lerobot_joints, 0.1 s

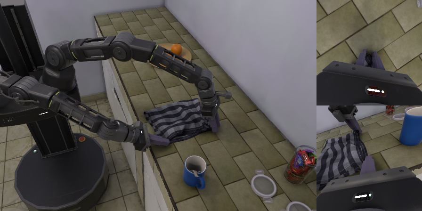R joints -53 103 -17 26 -105 -27 98, 487 530 19, 15 86 -49, 99 -17 0, 0. L joints 46 50 -16 46 4 48 -13, 482 777 19, 23 27 -93, 69 -72 -4, 24. Torso joints 568. Camera 1091 252 879, -67 26 -70, 35 94 2
{"right_j1.pos": -52.8, "right_j2.pos": 102.5, "right_j3.pos": -17.3, "right_j4.pos": 26.0, "right_j5.pos": -105.4, "right_j6.pos": -26.8, "right_j7.pos": 98.1, "right_grip.pos": 0, "left_j1.pos": 45.8, "left_j2.pos": 50.1, "left_j3.pos": -16.4, "left_j4.pos": 45.9, "left_j5.pos": 3.6, "left_j6.pos": 47.7, "left_j7.pos": -12.6, "left_grip.pos": 22, "t1.pos": 568.2}

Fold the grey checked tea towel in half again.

{"right_j1.pos": -52.8, "right_j2.pos": 102.7, "right_j3.pos": -17.7, "right_j4.pos": 26.1, "right_j5.pos": -105.7, "right_j6.pos": -26.9, "right_j7.pos": 98.6, "right_grip.pos": 0, "left_j1.pos": 45.8, "left_j2.pos": 50.4, "left_j3.pos": -16.4, "left_j4.pos": 44.7, "left_j5.pos": 3.5, "left_j6.pos": 48.1, "left_j7.pos": -12.5, "left_grip.pos": 0, "t1.pos": 568.0}
